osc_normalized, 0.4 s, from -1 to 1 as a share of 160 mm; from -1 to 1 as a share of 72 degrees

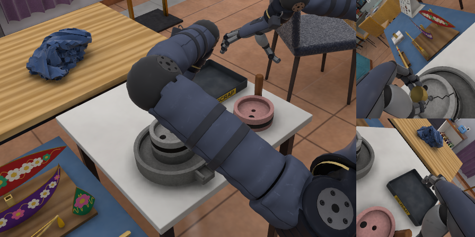R 538 -143 202, 0 0 -100, 92 39 0, 96, tips 14 -35 108, 21 130 108, 4 129 109, -13 130 105, -31 123 85. L 537 159 173, 0 0 -100, -13 -99 0, 25, tips 16 -25 124, 25 -65 126, 6 -66 125, -10 -43 56, -22 -42 51. Camera -87 582 785, 62 -44 -65, -63 -77 -8

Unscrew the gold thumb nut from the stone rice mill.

[0.000, 0.000, 0.000, 0.000, 0.000, 0.000, -1.00, 0.006, -0.002, -0.005, 0.000, 0.000, 0.000, 0.000, 0.000, 0.000, 0.000, 0.000, 0.000, 0.000, 0.000, 0.000, 0.046, 0.091, 0.050, 0.001, 0.001, -0.114, 0.78, 0.000, 0.000, 0.000, 0.000, 0.000, 0.000, 0.000, 0.000, 0.000, 0.000, 0.000, 0.000, 0.000, 0.000, 0.000]
